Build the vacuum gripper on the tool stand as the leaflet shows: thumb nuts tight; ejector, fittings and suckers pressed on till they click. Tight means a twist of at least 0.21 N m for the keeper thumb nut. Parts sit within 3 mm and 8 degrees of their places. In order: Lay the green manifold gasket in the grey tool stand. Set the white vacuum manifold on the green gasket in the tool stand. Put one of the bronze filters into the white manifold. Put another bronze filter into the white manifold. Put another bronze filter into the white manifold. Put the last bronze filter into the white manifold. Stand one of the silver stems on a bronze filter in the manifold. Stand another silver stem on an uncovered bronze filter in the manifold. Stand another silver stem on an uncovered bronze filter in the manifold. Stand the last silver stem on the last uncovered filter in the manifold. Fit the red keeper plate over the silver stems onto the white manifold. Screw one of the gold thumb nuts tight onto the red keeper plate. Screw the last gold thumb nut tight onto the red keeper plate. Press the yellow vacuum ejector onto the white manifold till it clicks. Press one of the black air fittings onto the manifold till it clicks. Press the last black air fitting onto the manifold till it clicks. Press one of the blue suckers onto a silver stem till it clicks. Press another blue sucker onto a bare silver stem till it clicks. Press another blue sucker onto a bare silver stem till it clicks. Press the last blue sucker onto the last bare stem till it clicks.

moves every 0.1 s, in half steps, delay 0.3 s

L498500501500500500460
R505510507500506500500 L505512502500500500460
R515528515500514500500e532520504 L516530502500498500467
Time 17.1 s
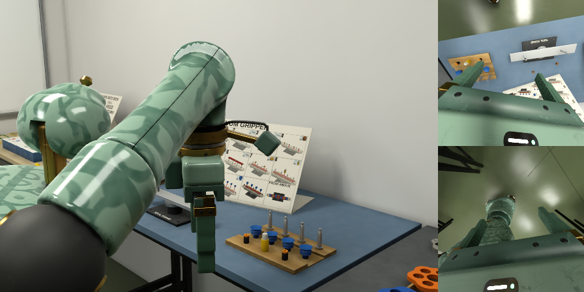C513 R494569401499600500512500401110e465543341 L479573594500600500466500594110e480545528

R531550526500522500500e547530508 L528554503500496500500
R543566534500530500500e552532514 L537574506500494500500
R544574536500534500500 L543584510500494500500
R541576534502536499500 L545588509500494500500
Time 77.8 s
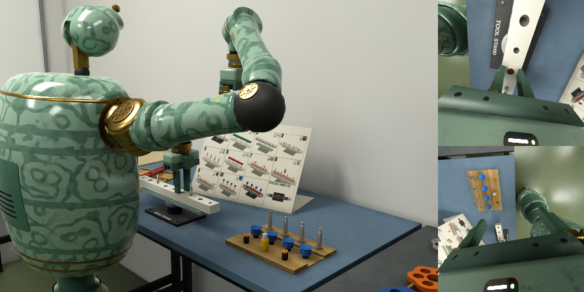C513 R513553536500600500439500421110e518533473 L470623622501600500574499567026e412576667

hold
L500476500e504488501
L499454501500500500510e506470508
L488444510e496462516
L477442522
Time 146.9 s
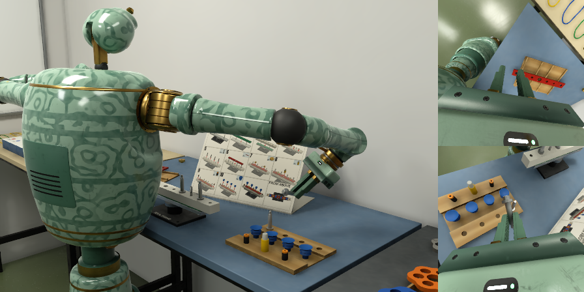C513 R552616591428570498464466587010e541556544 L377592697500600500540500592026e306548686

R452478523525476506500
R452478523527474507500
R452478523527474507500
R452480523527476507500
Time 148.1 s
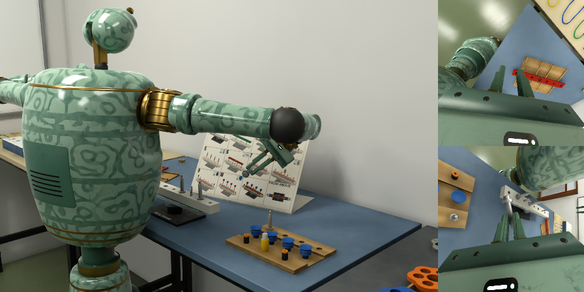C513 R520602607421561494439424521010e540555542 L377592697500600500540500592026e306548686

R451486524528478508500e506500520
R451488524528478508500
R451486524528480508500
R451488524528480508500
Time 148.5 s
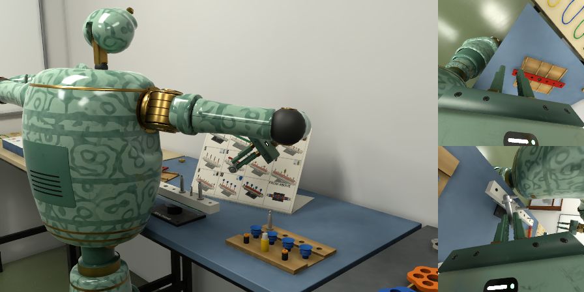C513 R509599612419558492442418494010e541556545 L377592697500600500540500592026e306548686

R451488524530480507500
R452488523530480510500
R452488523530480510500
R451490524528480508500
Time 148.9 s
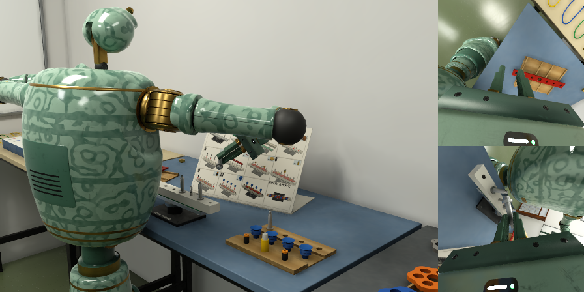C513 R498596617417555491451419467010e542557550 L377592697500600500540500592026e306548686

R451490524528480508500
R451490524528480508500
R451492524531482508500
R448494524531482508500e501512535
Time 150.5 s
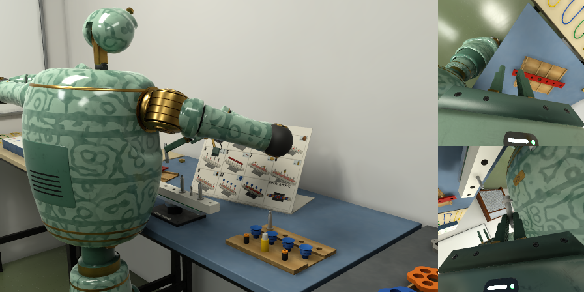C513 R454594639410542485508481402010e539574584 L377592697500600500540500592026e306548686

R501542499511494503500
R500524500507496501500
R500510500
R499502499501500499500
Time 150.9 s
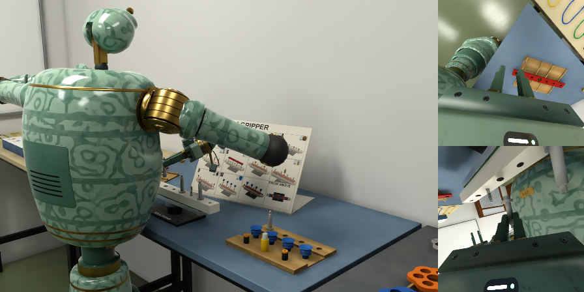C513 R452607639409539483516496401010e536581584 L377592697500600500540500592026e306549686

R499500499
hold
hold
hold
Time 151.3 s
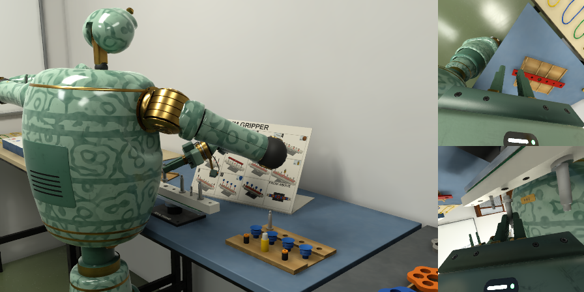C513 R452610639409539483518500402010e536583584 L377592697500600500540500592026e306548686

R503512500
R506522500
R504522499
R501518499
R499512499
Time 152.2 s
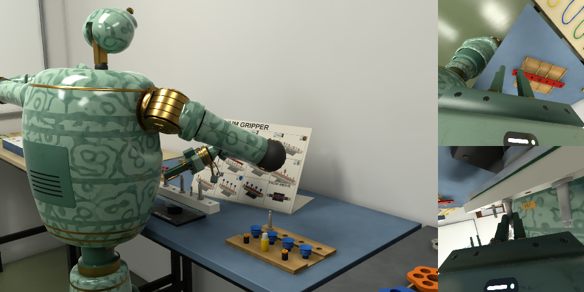C513 R453615639409539483518500402010e535584584 L377592697500600500540500592026e306548686

R500502500500500500517
hold
hold
hold
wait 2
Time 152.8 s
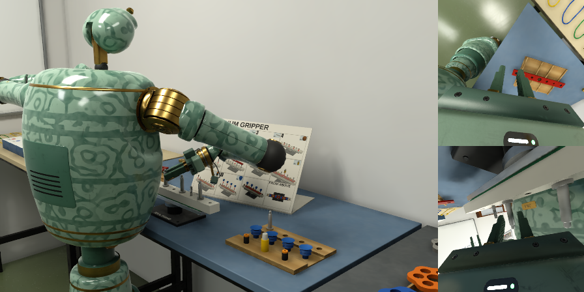C513 R453616639409538483518500402027e535585584 L377592697500600500540500592026e306549686

R500478500e507484501
R500456500
R503446494
R511446492500500497506
R530460482503504489500
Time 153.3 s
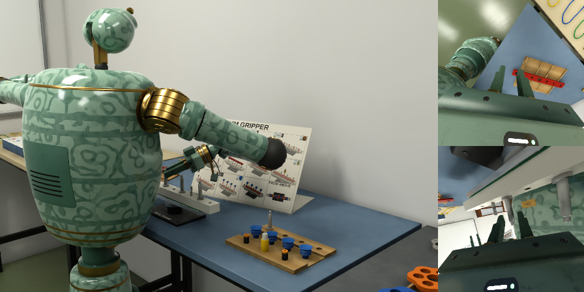C513 R453613640409539483518500402027e535583584 L377592697500600500540500592026e306548686

R551476469504506479500
R572490459504506470500
R582498455504506467500
R585504452503506466500
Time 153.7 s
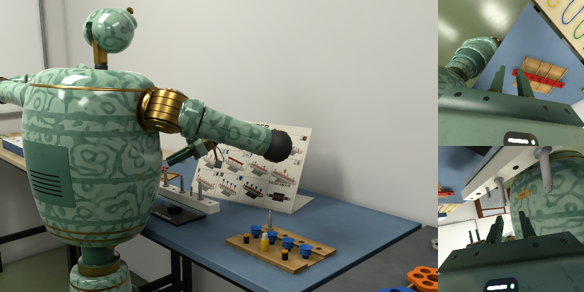C513 R458603637412545486516500401033e539577581 L377592697500600500540500592026e306548686

R586510451501506467500
R586516451501506467500
R589520451501506465500
R589522451500506463500
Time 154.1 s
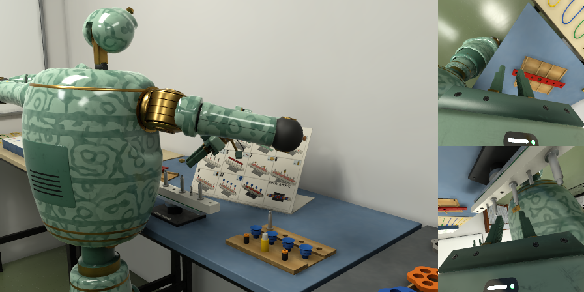C513 R476603627425566492511500401033e543565565 L377592697500600500540500592026e306548686

R589522451501508465500
R589522451501508465500
R589522451499506465500
R589524451499506465500
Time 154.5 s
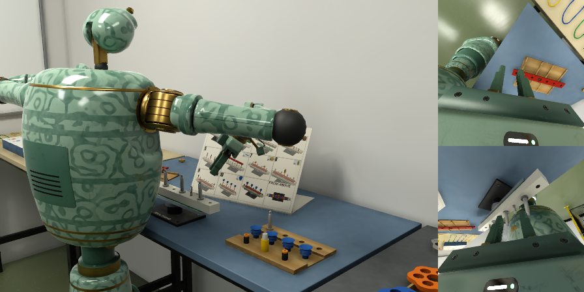C513 R495607616444583497505500400033e542557549 L377592697500600500540500592026e306548686

R589528451499506465500
R588532452499506465500
R586536453499508465500
R582536455497508466500
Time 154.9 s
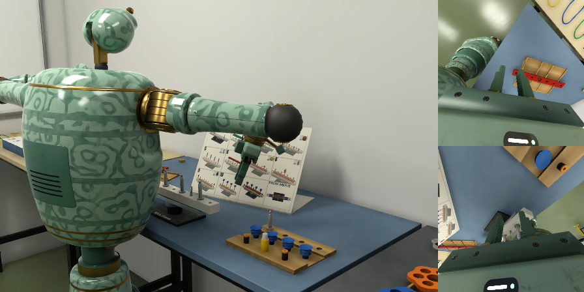C513 R515612606467594500499500400033e537552534 L377592697500600500540500592026e306548686

R574536458497506469500
R552534470499504479500
R527530484499502487500
R510520493
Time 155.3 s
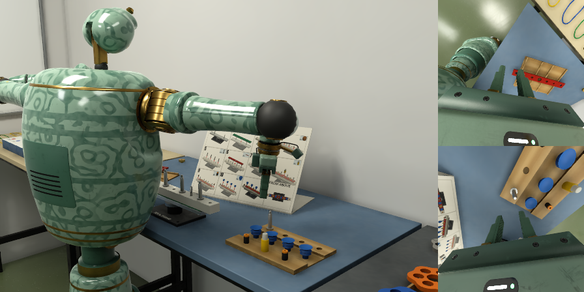C513 R533620596491600500493500400033e532549525 L377592697500600500540500592026e306548686

R503508497
R501502499
hold
hold
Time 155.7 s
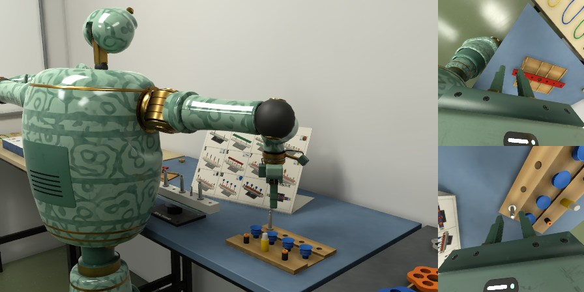C513 R539625593499600500492500400033e531548524 L377592697500600500540500592026e306548686

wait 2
R489514500
R482530499
R487540499
R496542499
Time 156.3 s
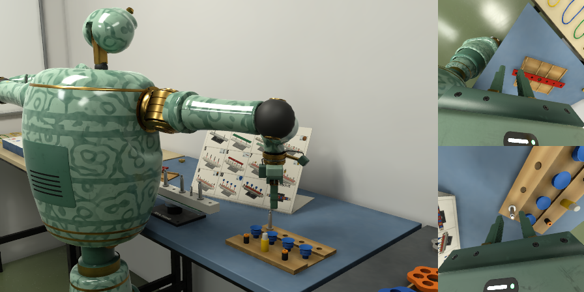C513 R539626593500600500492500400033e531548524 L377592697500600500540500592026e306548686

R500538500
R500530500
R500518500
R500508500
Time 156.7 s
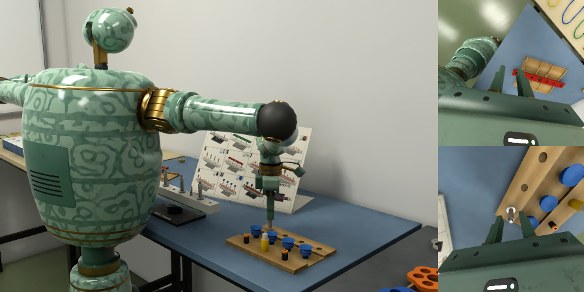C513 R536635592500600500492500400033e532550526 L377592697500600500540500592026e306548686

hold
R499500499
R499500499500500500466
hold
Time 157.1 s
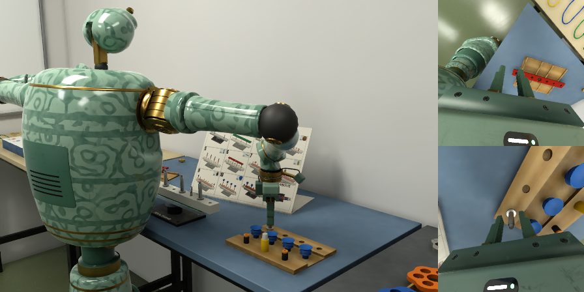C513 R536639593500600500492500400033e533551527 L377592697500600500540500592026e306548686

hold
hold
hold
hold
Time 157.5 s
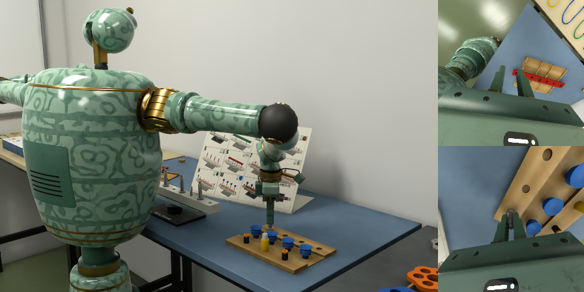C513 R536639592500600500492500400011e533551527 L377592697500600500540500592026e306548686

R499478501
R499454504
R494448523
R490452547
R486456574
R482462592
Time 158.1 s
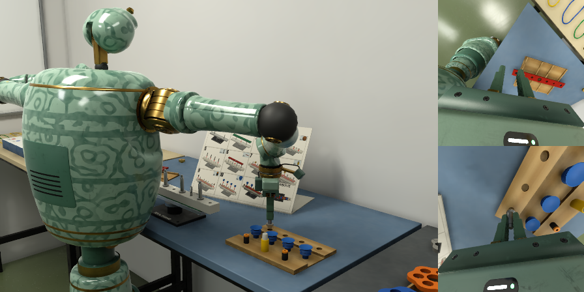C513 R536634593500600500492500400011e532550526 L377592697500600500540500592026e306548686

R477464599e538522592
R475464596e533512598
R467462592e524512595
R456466589
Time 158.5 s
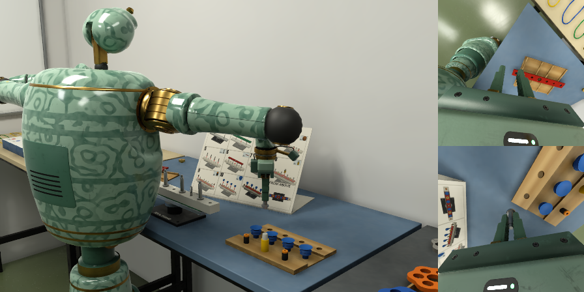C513 R533624608499600500492500400011e538555537 L377592697500600500540500592026e306548686

R443468582
R434468575
R424468568
R417470561
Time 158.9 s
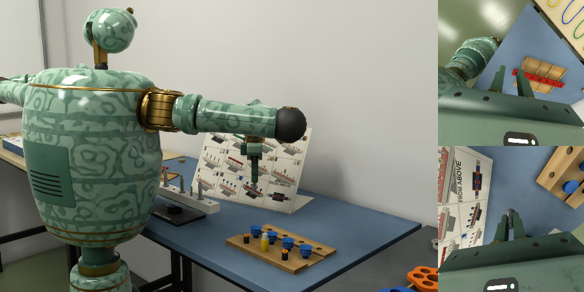C513 R526616629500600499492499400011e544557558 L377592697500600500540500592026e306548686

R415472557
R415472557
R414472555
R411474552
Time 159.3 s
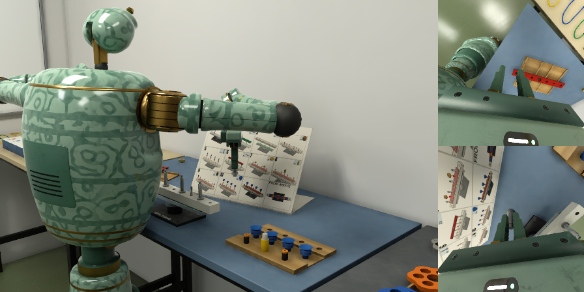C513 R509609644500600499492499400011e543558580 L377592697500600500540500592026e306548686

R405476541
R401480528
R398484514e450506575
R395488503e448510569
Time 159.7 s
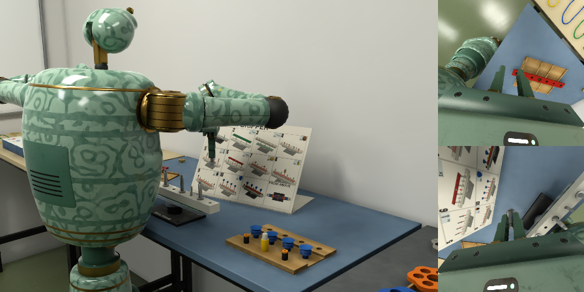C513 R490603656500600499492499400011e537556602 L377592697500600500540500592026e306548686

R395494492e446510562
R397496484e441510559
R401502483e438514554
R412512483e441516545
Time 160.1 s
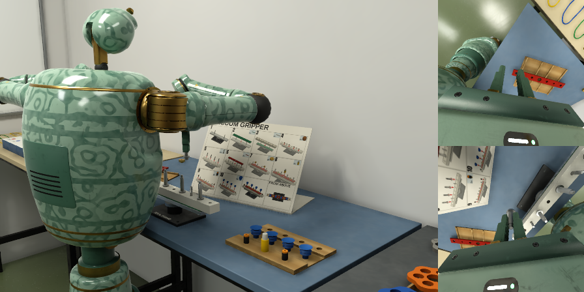C513 R467600660500600499492499400011e526556619 L377592697500600500540500592026e306549686

R443536489e460530525
R476556496e482546504
R494556497
R500542497
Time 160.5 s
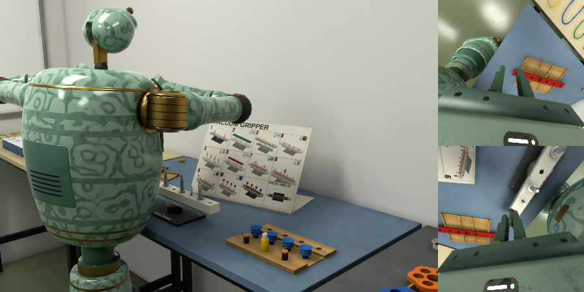C513 R445601657500600499492499400011e512558631 L377592697500600500540500592026e306548686

R501524499501500499500
R500510500
R500504500
hold
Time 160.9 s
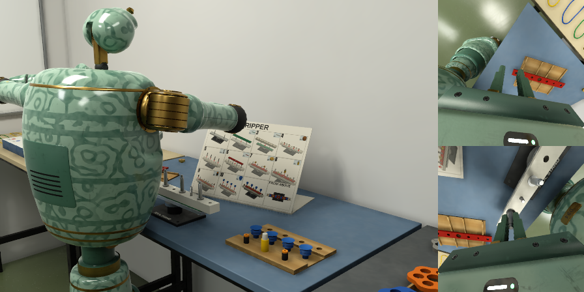C513 R442612656499600499492499400011e510567631 L377592697500600500540500592026e306548686

hold
hold
hold
R487504499
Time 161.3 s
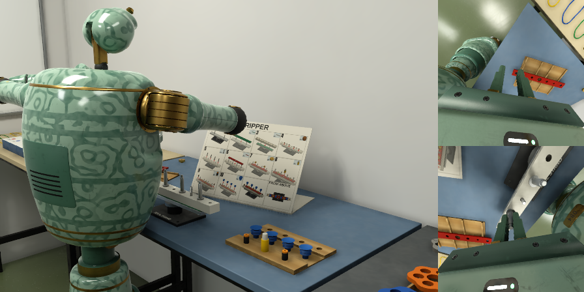C513 R442614656500600500492500400011e510567631 L377592697500600500540500592026e306548686

R477510500
R480514500
R490516499
R499516499e500498500
R501512499e503492500
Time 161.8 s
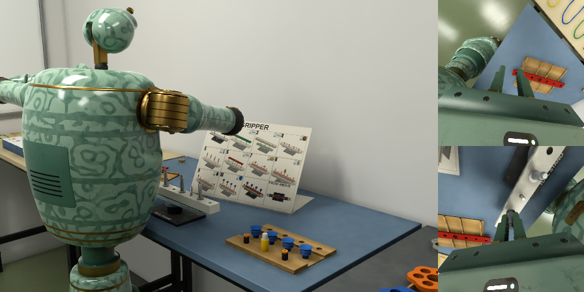C513 R439615656500600500492500400011e508568632 L377592697500600500540500592026e306548686

R501506499e503496500
R500502500
R500500500
hold
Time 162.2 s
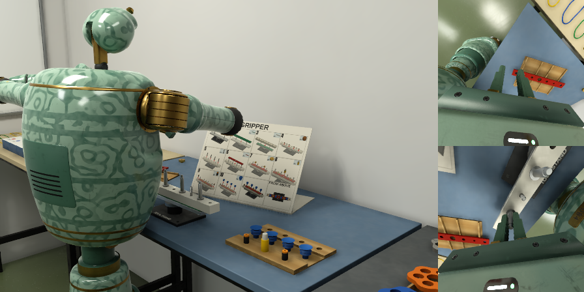C513 R438618656500600500492500400011e507568632 L377592697500600500540500592026e306548686

hold
R499500499500500500517
hold
hold
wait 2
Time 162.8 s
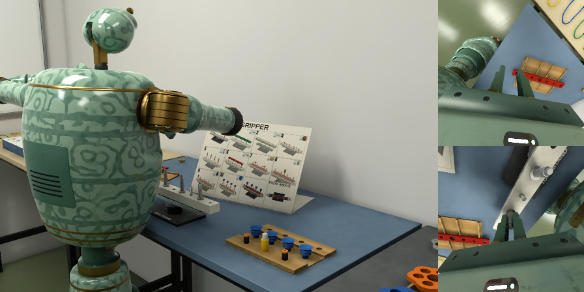C513 R438619656500600500492500400012e507569632 L377592697500600500540500592026e306548686

hold
R501476499 L497502517500492500530
R501454499 L494502540500482500500
R508444497 L493504561500474500500
R520442494500498500500 L492506574500468500500
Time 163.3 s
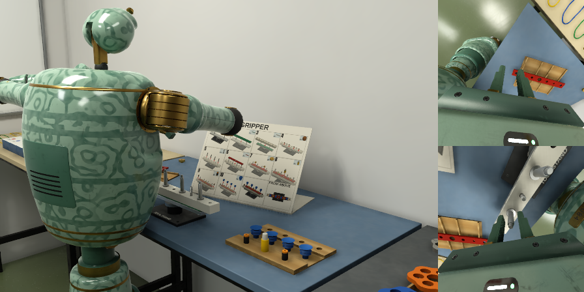C513 R438618656500600500492500400028e507569632 L377592698500600500540500592028e306548686

R548448486500494500500 L496508578501464501500
R572454476500490500500 L500512576503462500500
R586456470500490500500e572472442 L510516572503462500500
R592458467499490499500e575474431 L517520568503464500500
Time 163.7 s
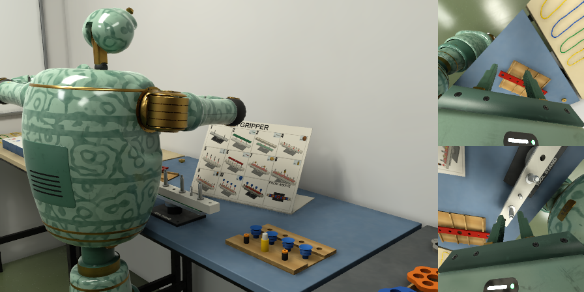C513 R442606655500600500493500400028e509561633 L375593712500600499519501598056e307549687

R593464463499488499500 L527526561501464501500
R592470456499488499500 L535532555501462501500
R591478449497488500500 L547536549503462500500
R589484442497488500500 L555540541503464500500
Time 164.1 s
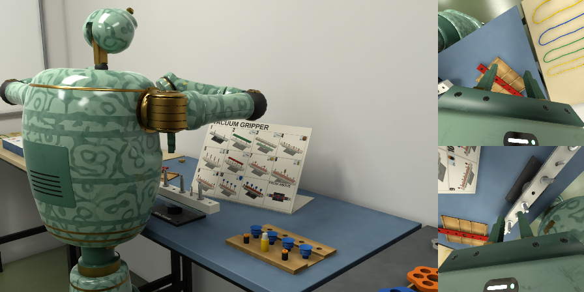C513 R461596649500600501501501400028e525554620 L378598728500600499491501600056e313551693

R588490438499488499500 L559542531503464500500
R586492436499488499500 L562542523503462500500
R585494435499490499500 L564540513503462500500
R583496434497490500500 L565540503503464500500
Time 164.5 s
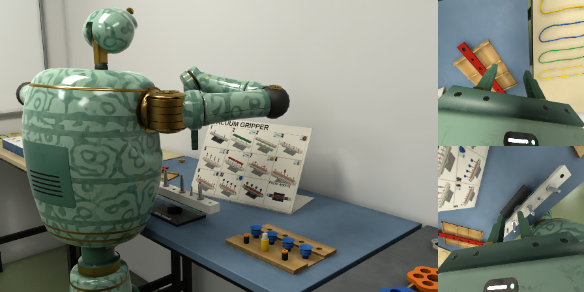C513 R481592638500600501511501401028e539548599 L389606738499600499463501593056e324554701

R581498431497488500500 L566540490501464499500
R576500426499488499500 L568538480501462499500
R572502425499490499500 L568536472503462500500e548508514
R565506426499490499500 L568536466501464499500
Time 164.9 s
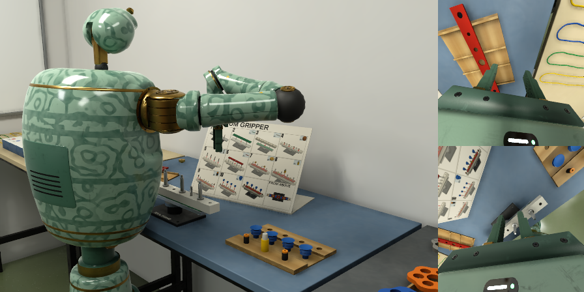C513 R498591625500600500518500402028e545546570 L401614740499600499441500581056e336558707

R548508438499492499500 L565536466501466499500
R530506456499494499500 L557536469501468499500
R516502479 L538534479501478499500
R504500493 L518530490500490500500
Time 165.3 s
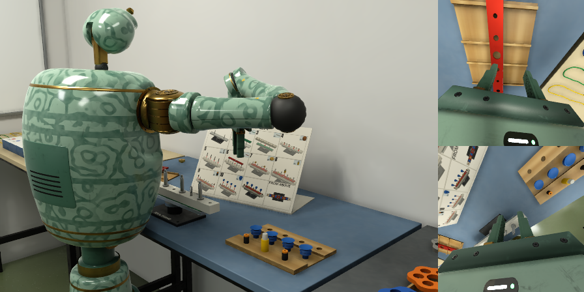C513 R515592608500600501527501404028e540547542 L418624733500600500419500559056e348561710

L507520496
L501508499
L500502497
hold
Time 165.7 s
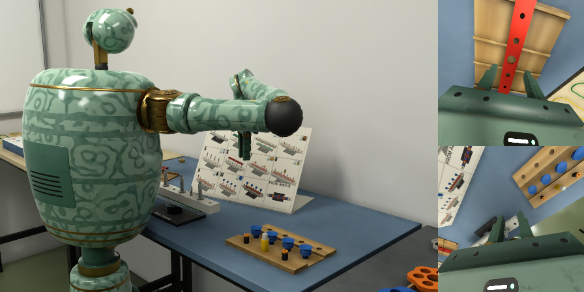C513 R518592604500600500529500404028e537548534 L425631730499600500411499546056e355564711

hold
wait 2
L496512496501498499500
L494528492
R500500500 L494534492
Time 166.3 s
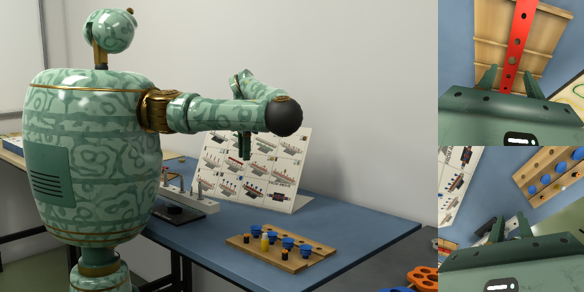C513 R518592604500600500529500404028e537548534 L425632729500600500412500547056e356565711

L494534492
L496530493
L497524497
L499514499501500499500
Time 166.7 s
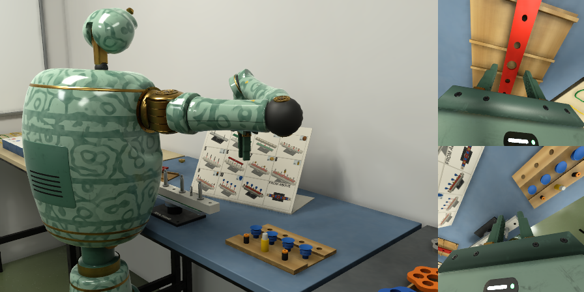C513 R518592604500600500529500404028e537548534 L424637728500600500411500546056e355568710

L500506500
hold
hold
L500498500500500500460
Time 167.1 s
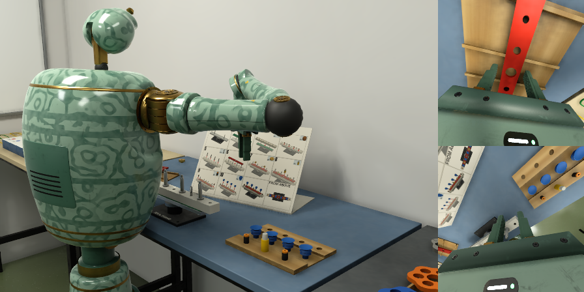C513 R518592604500600500529500404028e537548534 L424642727500600501411500546056e355570710

L500498500500500500460
L499498499500500500462
hold
hold
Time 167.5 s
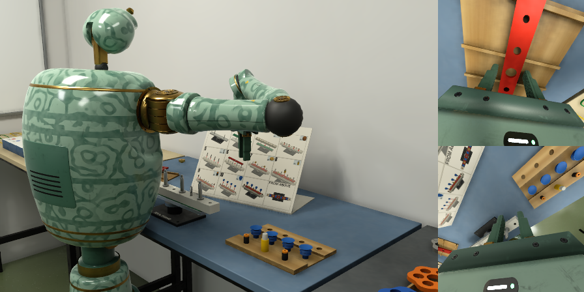C513 R518592604500600500529500404028e537548534 L424643727501600501411500546038e355571709

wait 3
L500476500
L501454499
L501440496
L501438487500502500500
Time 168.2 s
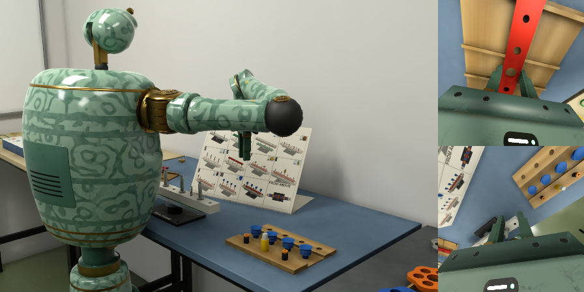C513 R518592604500600500529500404028e537548534 L424643727501600501411500546035e354570709

L504446465499514501500
L504456442499526501500
L507462425500532500500
L508464415499536501500
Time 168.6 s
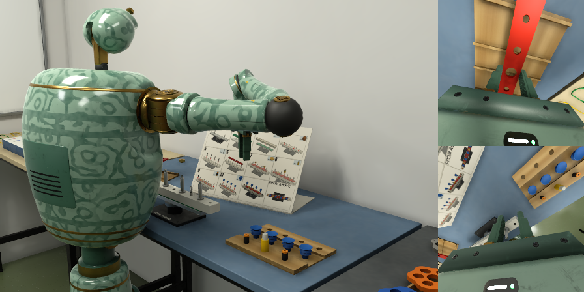C513 R518592604500600500529500404028e537548534 L424631726501600501411500547035e353565711

L508464412499538501500
L508466409497536500500
L508468412497534500500
L507470417499534501500
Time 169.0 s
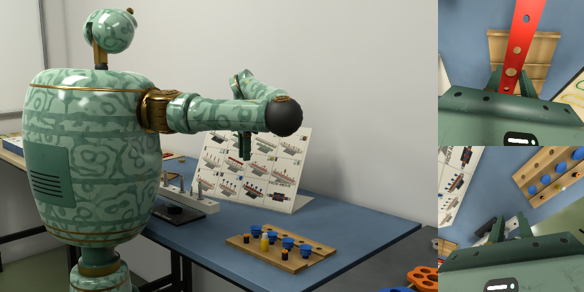C513 R518592604500600500529500404028e537548534 L426622711501600501425499566035e352561711

L507474434499528501500
L504482453499518501500
L501490476499510501500
hold
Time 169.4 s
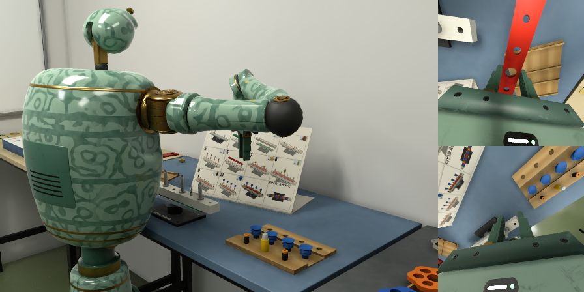C513 R518592604500600500529500404028e537548534 L427615692500600501445500583035e357557712

hold
hold
B500501498
B499503492
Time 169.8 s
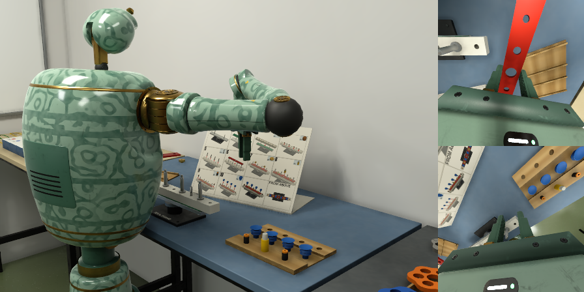C513 R518592604500600500529500404028e537548534 L428613686500600500453500588035e360556713

B498507483
B497512474
B496516465
B495519457
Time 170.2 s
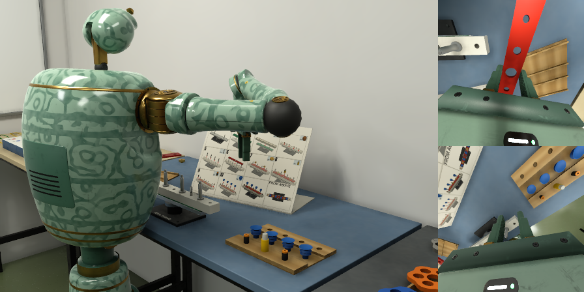C513 R517592602500600500527500404028e536548533 L429613686500600500454500589035e361556713

B494522450
B493525443
B493528437
B493530431
